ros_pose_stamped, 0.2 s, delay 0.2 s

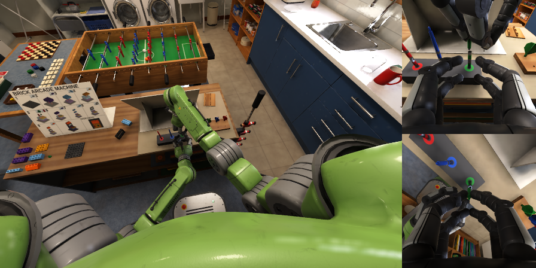R 510 27 896, 0 0 -100, 75 -66 0, 2, tips 18 -8 147, 18 10 147, -18 6 146, -18 -6 146. L 482 39 841, 94 2 -34, 2 -100 0, 20, tips 18 18 147, 18 -18 147, -18 -18 146, -18 18 147. Base. Camera 98 -10 1549, 49 -8 -87, -16 -99 0
right_pose: {position: {x: 0.5099, y: 0.0269, z: 0.8957}, orientation: {x: -0.910, y: -0.414, z: 0.002, w: 0.002}}
right_gripper: {position: 0.0018}
right_thumb: {thumb_x: 0.0184, thumb_y: -0.0082, thumb_z: 0.1469}
right_index: {index_x: 0.0184, index_y: 0.0096, index_z: 0.1465}
right_middle: {middle_x: -0.0184, middle_y: 0.0062, middle_z: 0.1458}
right_ring: {ring_x: -0.0184, ring_y: -0.0060, ring_z: 0.1456}
left_pose: {position: {x: 0.4820, y: 0.0389, z: 0.8413}, orientation: {x: -0.820, y: -0.009, z: -0.573, w: 0.006}}
left_gripper: {position: 0.0196}
left_thumb: {thumb_x: 0.0182, thumb_y: 0.0178, thumb_z: 0.1469}
left_index: {index_x: 0.0184, index_y: -0.0178, index_z: 0.1466}
left_middle: {middle_x: -0.0184, middle_y: -0.0179, middle_z: 0.1465}
left_ring: {ring_x: -0.0184, ring_y: 0.0175, ring_z: 0.1466}
base: {forward: 0.0000, left: 0.0000, turn_left: 0.000}

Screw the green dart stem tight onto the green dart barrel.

right_pose: {position: {x: 0.5110, y: 0.0249, z: 0.8924}, orientation: {x: -0.910, y: -0.414, z: 0.002, w: 0.001}}
right_gripper: {position: 0.0000}
right_thumb: {thumb_x: 0.0184, thumb_y: -0.0026, thumb_z: 0.1440}
right_index: {index_x: 0.0184, index_y: 0.0020, index_z: 0.1435}
right_middle: {middle_x: -0.0184, middle_y: 0.0006, middle_z: 0.1436}
right_ring: {ring_x: -0.0184, ring_y: -0.0005, ring_z: 0.1435}
left_pose: {position: {x: 0.4965, y: 0.0388, z: 0.8363}, orientation: {x: -0.820, y: -0.009, z: -0.573, w: 0.006}}
left_gripper: {position: 0.0197}
left_thumb: {thumb_x: 0.0181, thumb_y: 0.0179, thumb_z: 0.1469}
left_index: {index_x: 0.0184, index_y: -0.0178, index_z: 0.1465}
left_middle: {middle_x: -0.0184, middle_y: -0.0180, middle_z: 0.1464}
left_ring: {ring_x: -0.0184, ring_y: 0.0171, ring_z: 0.1467}
base: {forward: 0.0000, left: 0.0001, turn_left: 0.000}
